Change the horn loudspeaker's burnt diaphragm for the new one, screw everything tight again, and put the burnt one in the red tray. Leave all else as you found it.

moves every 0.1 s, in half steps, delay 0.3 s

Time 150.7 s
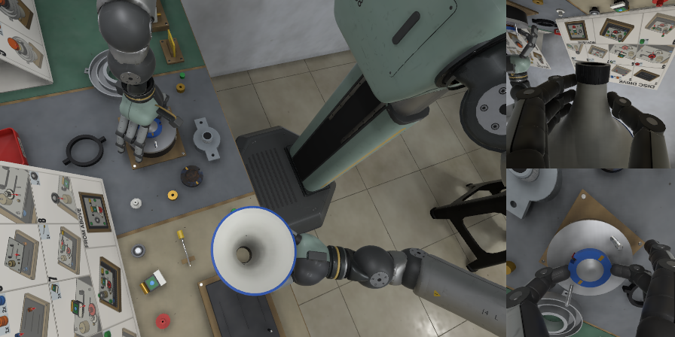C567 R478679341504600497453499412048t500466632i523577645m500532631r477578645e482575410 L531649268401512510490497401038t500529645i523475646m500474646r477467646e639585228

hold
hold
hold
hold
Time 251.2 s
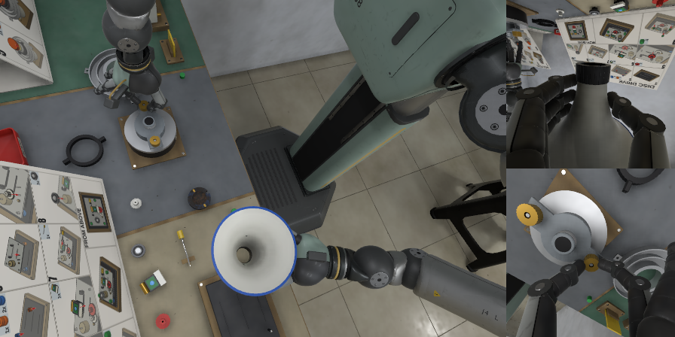C567 R475671353500600500407500537015t500484645i523597634m500517646r477599632e484556414 L531649268401512510490497401037t500529645i523476646m500474646r477468646e639585228

Ri500494504r500493504
R500498503499504501500i500494504r500493504
R500498503499530501500r500493504
R500498503500556500500r500493504
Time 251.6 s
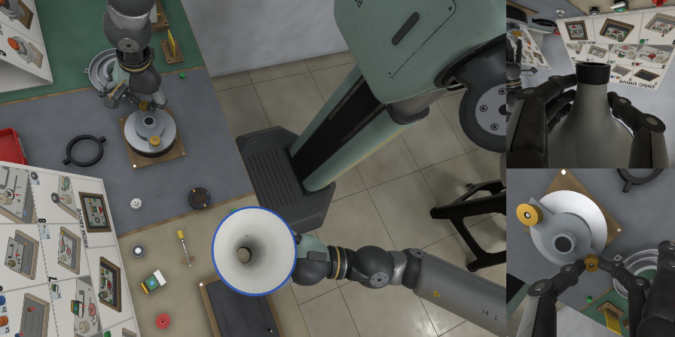C567 R475671353500600500407500537015t500484645i523590639m500517646r477591638e484556414 L532649268401512510490497401037t500529645i523476646m500474646r477468646e639585228

R500498503500568500500r500493504
R500498503500572500500r500494503
R500498503500572500500
R500498503500572500500
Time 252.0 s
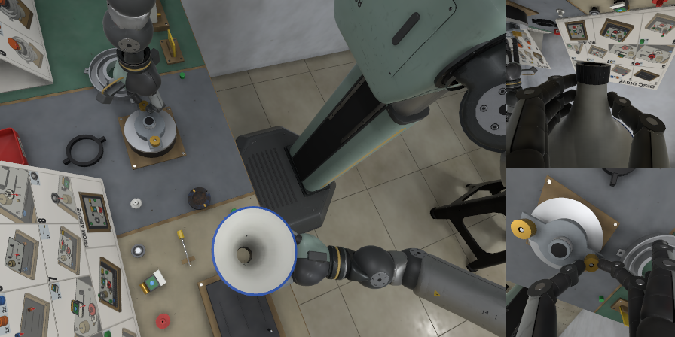C567 R475671352500600499421500561015t500484645i523585642m500517646r477583642e484558415 L532649268401512510490497401037t500529645i523476646m500474646r477468646e639585228

R502498504500572500500
R502498504499572501500e497514506
R502498504500572500500
R502498504500570500500
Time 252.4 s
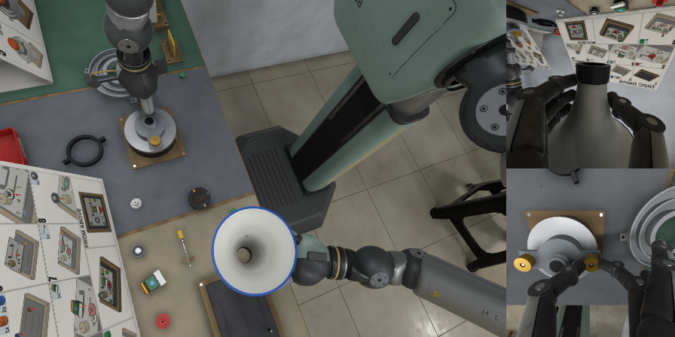C567 R475671352499600500463500593015t500484645i523585643m500517646r477579645e483562416 L532649268401512510490497401037t500529645i523476646m500474646r477468646e639585228

R502498504500570500500
R502498504500572500500
R502498504500572500500
R503498506500568500500e499510504
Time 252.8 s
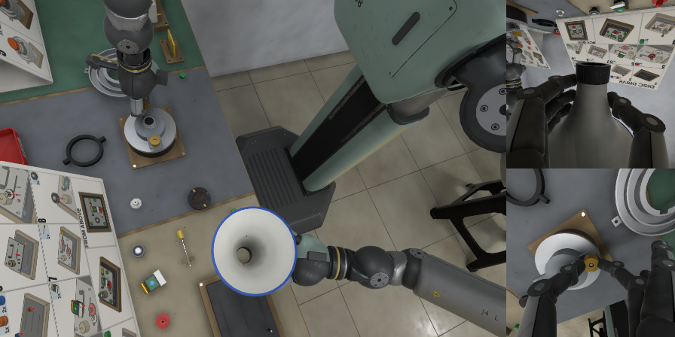C567 R475671352499600500515500599015t500484645i523585643m500516646r477578645e483565418 L532649268401512510490497401037t500529645i523476646m500474646r477468646e639585228

R503498506500554500500
R503498506500536500500
R500498503500482500500
hold
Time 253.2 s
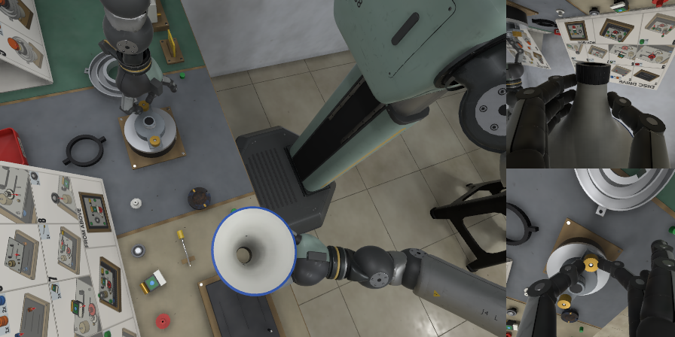C567 R475671352499600500561500579015t500483645i523585643m500516646r477578645e482568419 L531649268401512510490497401037t500529645i523476646m500474646r477468646e639585228

R499498504
hold
hold
R497498506500506500500
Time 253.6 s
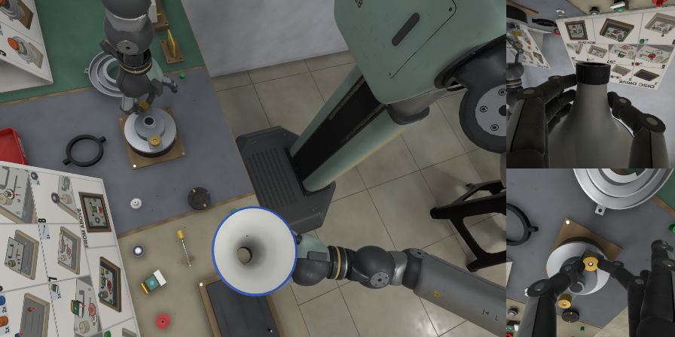C567 R475671352499600500558500582015t500483645i523585643m500516646r477578645e482568419 L532649268401512510490497401037t500529645i523476646m500474646r477468646e639585228

R497498506499512499500
R496498507499516499500
R496498507500520500500
R497498506501522501500
R497498506500522503500
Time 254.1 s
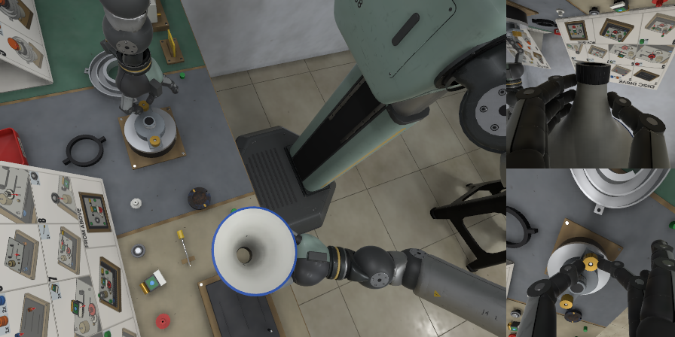C567 R475671352500600500561500579015t500483645i523585643m500516646r477578645e482569419 L532649268401512510490497401037t500529645i523476646m500474646r477468646e639585228

R497498509499524501500
R497498509500522500500
R502498504500496500500
hold
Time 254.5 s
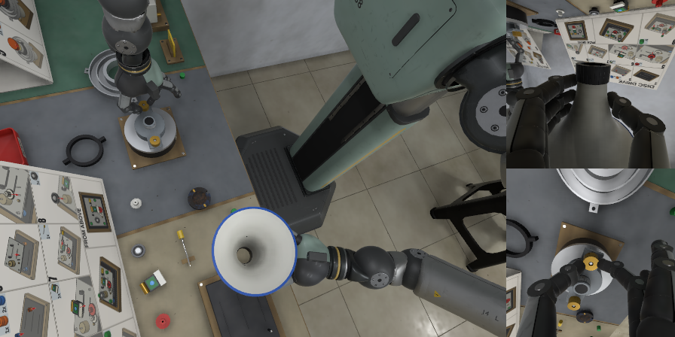C567 R475671352500600500573500568015t500484645i523585643m500516646r477578645e482570419 L532649268401512510490497401037t500529645i523476646m500474646r477468646e639585228

hold
hold
hold
R500498503
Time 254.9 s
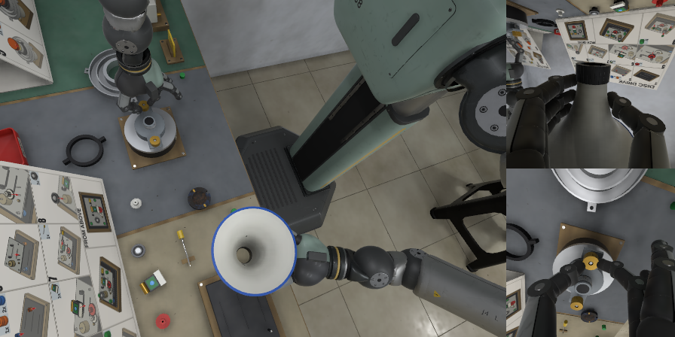C567 R475671352500600499575500566014t500484645i523585643m500516646r477578645e482570420 L531649268401512510490497401037t500529645i523476646m500474646r477468646e639585228

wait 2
R502498504
Rt500515494m500480492
Rt500507498m500491497
R499498504t500499500m500501500
hold
R500500506
Rt500500499m500500499
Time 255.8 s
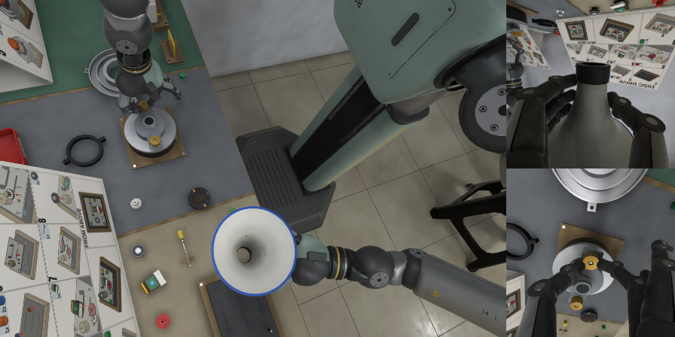C567 R475671352500600500575500566015t500483645i523585643m500516646r477578645e482570419 L531649268401512510490497401037t500529645i523476646m500474646r477468646e639585228

Rt500499500m500501500
Rt500494499i500503498m500505500r500504498
Rt500493499i500509494m500507500r500513493
Ri500510493m500505500r500517490
Rt500498500i500510493m500501500r500516490
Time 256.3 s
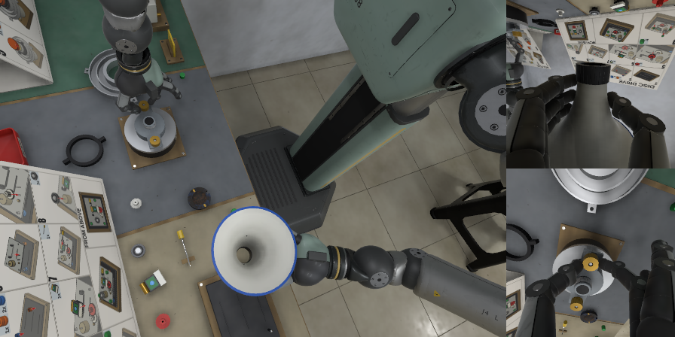C567 R475671352500600500575500566020t500481645i523585643m500518646r477578645e482570420 L532649268401512510490497401037t500529645i523476646m500474646r477468646e639585228

R500498503i500509493r500512491
R499498507t500500501i500508493m500500501r500508493
Rt500503500m500497500
Rt500505500m500496500
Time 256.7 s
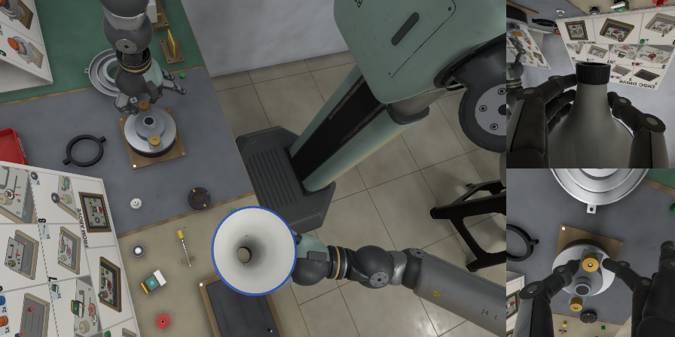C567 R475671352500600500575500566031t500475644i523594636m500524646r477594636e482570420 L531649268401512510490497401037t500529645i523476646m500474646r477468646e639585228

Rt500505500m500495500
Rt500505500m500495500
Rt500505500m500495500
Rt500501500m500495500
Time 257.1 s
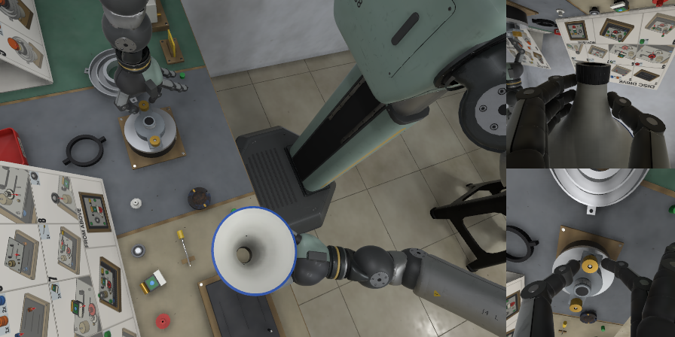C567 R474671353500600500575500566027t500477645i523599633m500521646r477598633e482570420 L532649268401512510490497401037t500529645i523476646m500474646r477468646e639585228

Rt500502499m500498499
Rt500508497i500502498m500489495r500503498
Rt500514494i500499501m500481491r500499500
Rt500516493i500496503m500477489r500496503
Ri500495504m500478490r500494505
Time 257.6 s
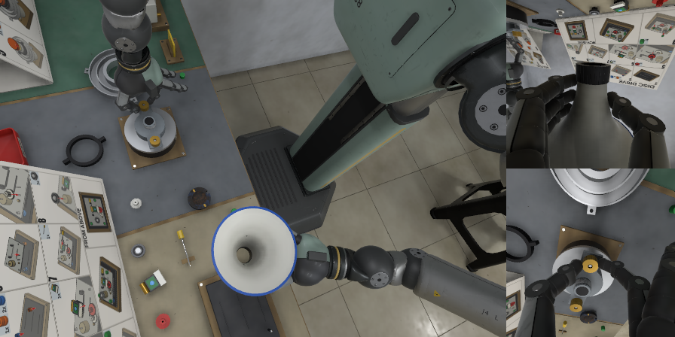C567 R474671353500600500575500566019t500480645i523599633m500517647r477598633e482570420 L532649268401512510490497401037t500529645i523476646m500474646r477468646e639585228

Rt500515494i500494504r500493505
R501496501500500500500i500494504r500493505
Rr500494504
Ri500494503r500494504
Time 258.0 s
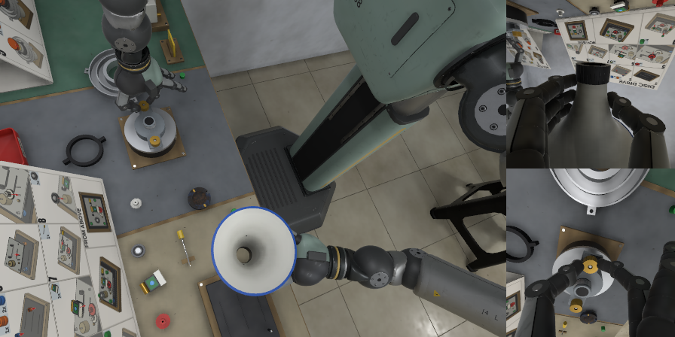C567 R474671353500600500575500566016t500482644i523595636m500516646r477596635e482570420 L531649268401512510490497401037t500529645i523476646m500474646r477468646e639585228

hold
Ri500494503
Ri500494503
Ri500494503
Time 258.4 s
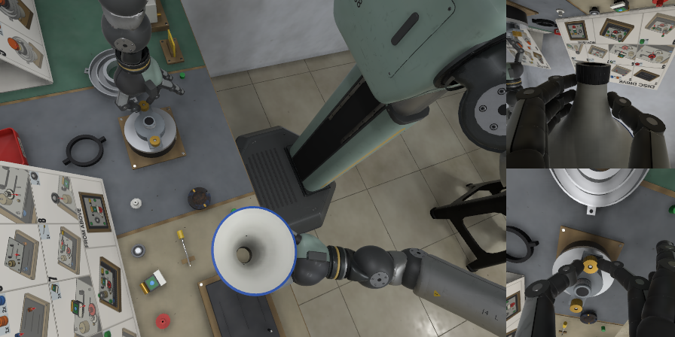C567 R474671353500600500575500566016t500482644i523588640m500516646r477588641e482570420 L531649268401512510490497401037t500529645i523476646m500474646r477468646e639585228

hold
hold
R501496501500514500500
R501496501500528500500e501492490
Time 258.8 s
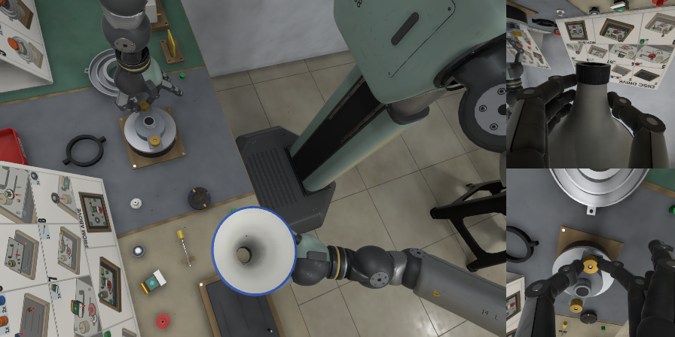C567 R474671353500600500575500566016t500482644i523581644m500516646r477585642e482570420 L531649268401512510490497401037t500529645i523476646m500474646r477468646e639585228

R501496501500532500500e501484493
R501496501500532500500
R501494501500532500500t500509497i500498501m500485494
R500496503500532500500t500511496m500483493
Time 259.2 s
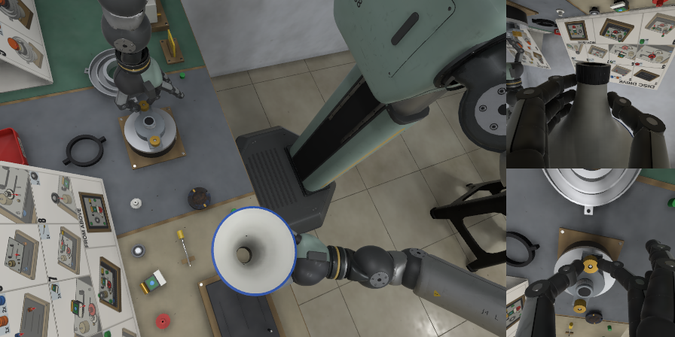C567 R474671353500600500581500558015t500482644i523579645m500516646r477585642e482570420 L531649268401512510490497401037t500529645i523476646m500474646r477468646e639585228

R500496503499532501500t500513495i500499500m500480492
R502496504499532501500t500514494m500478490
R503496503500524500500
R501498501500516500500
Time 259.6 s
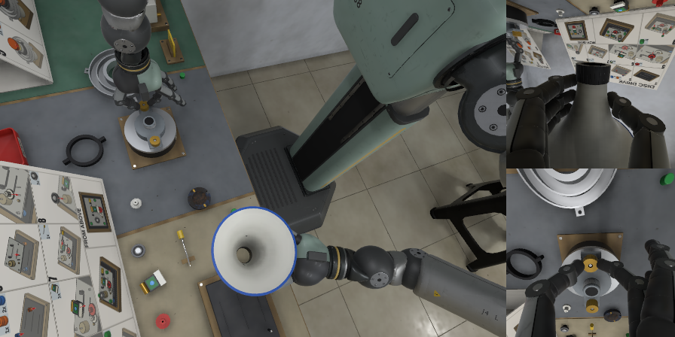C567 R474671353500600500593499538015t500483644i523578645m500515646r477585642e482570419 L531649268401512510490497401037t500529645i523476646m500474646r477468646e639585228

R501498501500496500500
hold
hold
hold
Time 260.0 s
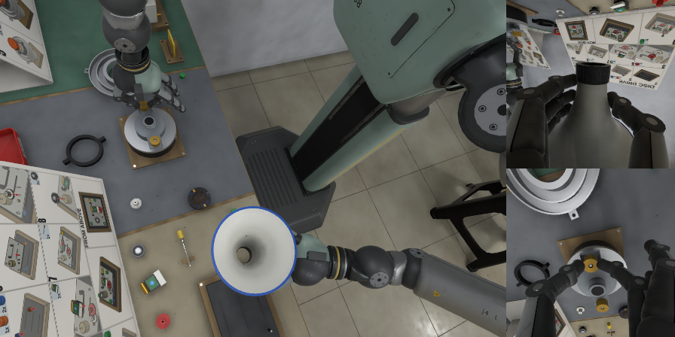C567 R474671353500600500598500521015t500483644i523577645m500516646r477585642e482571420 L531649268401512510490497401037t500529645i523476646m500474646r477468646e639585228

hold
Rt500510496m500484493
R503498503t500503499m500495498
Rt500499500m500501500
R503496503
R502478504m500501500e501478501
R500458503499498501500t500499500e504454501
R503436500499480501500t500497500i500505498m500504500r500503498e507444501
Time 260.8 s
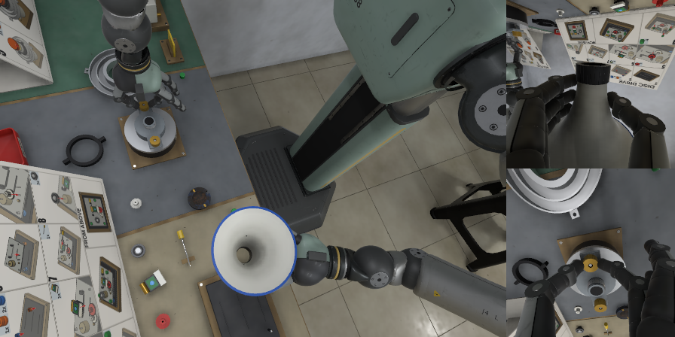C567 R474671353500600500597500525018t500481645i523577645m500517646r477585642e482571420 L531649268401512510490497401037t500529645i523476646m500474646r477468646e639585228

R507424496500456500500t500496500i500513493m500505500r500509494e510444496 L500498506
R507430490501430499500t500496500i500514492r500510493e511448491 L489500520499504499500
R507442487501412499500t500498500i500513492m500502500r500510493e511454486 L475500537499508499500
R505450486500406500500t500495500i500511492m500504500r500509493e512456484 L459500560500510497500
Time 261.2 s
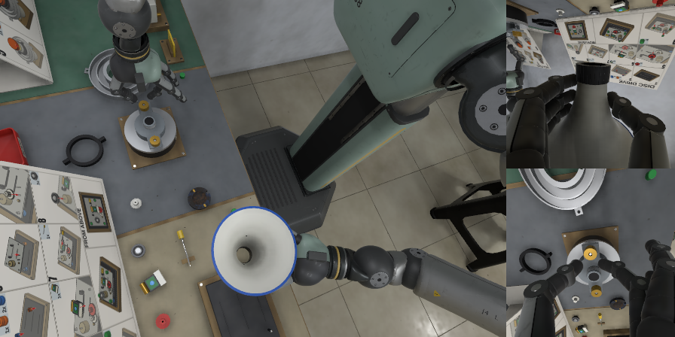C567 R475661352499600499594501535021t500480645i523580644m500519646r477586642e483563420 L532649268401512510490497401037t500529645i523476646m500474646r477468646e639585228

R505448486500404500500t500493500i500509494m500507500r500508494e514454483 L448502580500514494500
R507448487501404499500t500490500i500507495m500510500e515456481 L443502589498516496500
R508448486500402500500t500488500i500505496m500511500e518454481 L443504589500516497500
R508448486499402499500t500488500m500512500r500502498e519454483 L443506586500518497500
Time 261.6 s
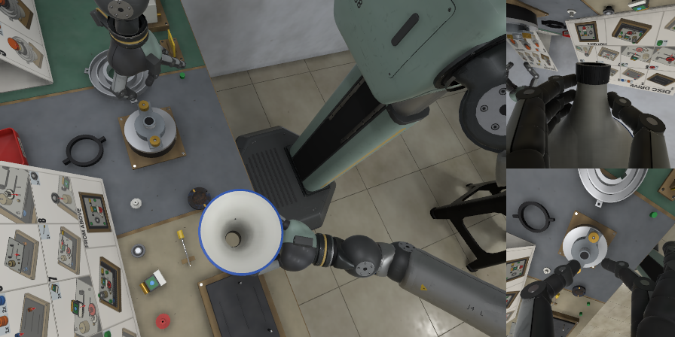C567 R476648349500600500554500584030t500476645i523596634m500523646r477599633e485552418 L525650278402513516484497401037t500529645i523476646m500474646r477468646e637589228

R510448487499404499500t500487500m500512500e521456484 L443504583499518499500
R508448488500402500500t500487500i500503498m500512500e524456484 L441502585499516499500
R508452488500406500500t500487500m500512500e524458481 L441502585499516499500
R507458490500420500500t500487500i500502498m500512500 L441502588500518500500
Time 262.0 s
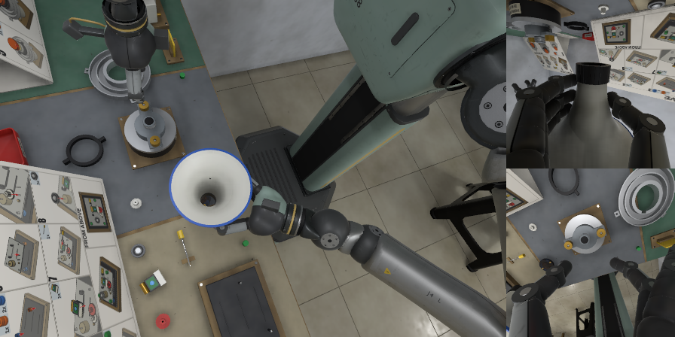C567 R477637345501600500484500599055t500463645i523601631m500536646r477602630e489542415 L512652296405516528471497404037t500529645i523476646m500474646r477468646e627602228

R505466491500436500500t500487500i500501499m500511500 L440504589501518501500
R504482496500464500500t500488500m500511500 L438504588501516501500
Rt500487500m500511500 L438504588501516501500
R500498503t500486500m500512500 L440506586501516501500e415536535
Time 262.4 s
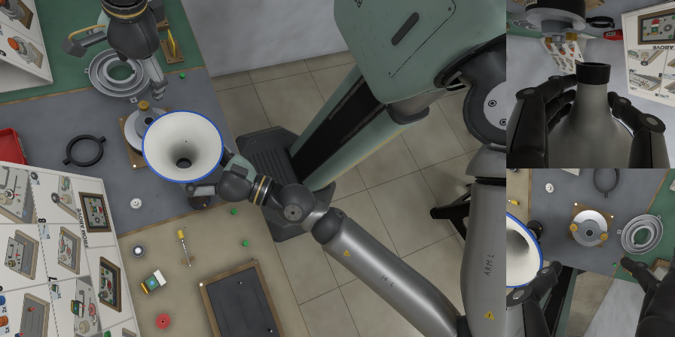C567 R479628342500600500428500569084t500449645i523603629m500551647r477603629e494532412 L499653315409515540459496409037t500529645i523476646m500474646r477468646e612614232

Rt500488500m500512500 L444506579500516503500e420526534
Rt500492501m500511500 L456504566500514503500e436520533
Rt500494500 L473500546501508501500
Rt500495500 L489498523501504501500
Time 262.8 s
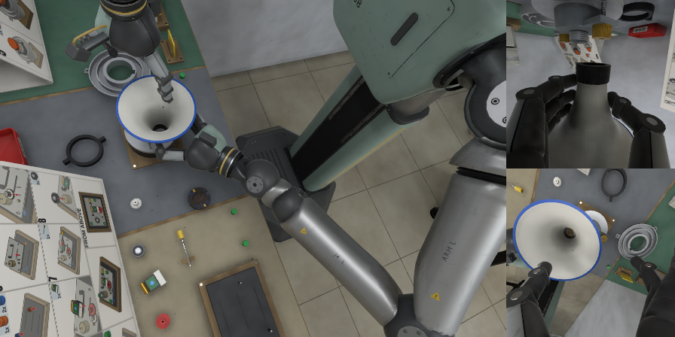C567 R479627342500600501421500562114t500434645i523603629m500565647r477603629e496531411 L485654333414513550449497414037t500529645i523476646m500474646r477468646e595624239

L497498509
hold
hold
hold
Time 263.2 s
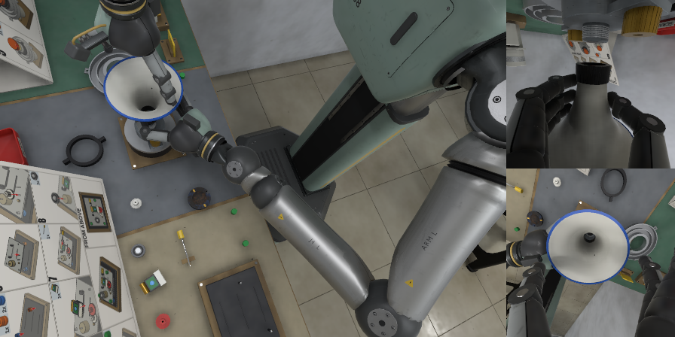C567 R479626342500600500421500562126t500426645i523603629m500574647r477603629e496530411 L479654342417511555444497417037t500529645i523476646m500474646r477468646e586628244

hold
R503500503
hold
hold
R501500501
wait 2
